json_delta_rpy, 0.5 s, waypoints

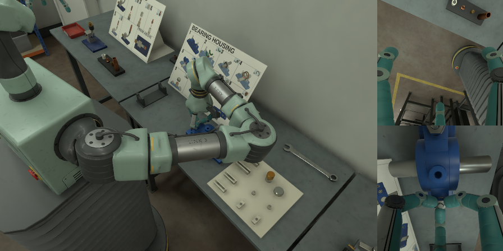R 438 -194 82, 0 0 -100, -71 70 0, 11, tips 0 -14 133, 13 8 132, -11 6 134. L 378 555 324, 0 0 -100, 65 -76 0, 142, tips 0 82 147, 71 -41 147, -71 -41 147. Base. Camera -93 -565 792, 52 41 -75, 62 -78 0

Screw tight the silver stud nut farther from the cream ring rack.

{"right": {"position": {"x": -1.0, "y": -1.2, "z": -3.5}, "rotation": {"roll": 0.0, "pitch": 0.1, "yaw": 0.0}, "grip": 0.00, "thumb": {"thumb_x": 0.0, "thumb_y": 4.2, "thumb_z": -2.7}, "index": {"index_x": -6.0, "index_y": -3.8, "index_z": -3.3}, "middle": {"middle_x": 4.9, "middle_y": -2.9, "middle_z": -4.7}}, "left": {"position": {"x": 0.7, "y": -0.2, "z": -0.1}}, "base": {"forward": 0.2, "left": -0.2, "turn_left": 0.0}}
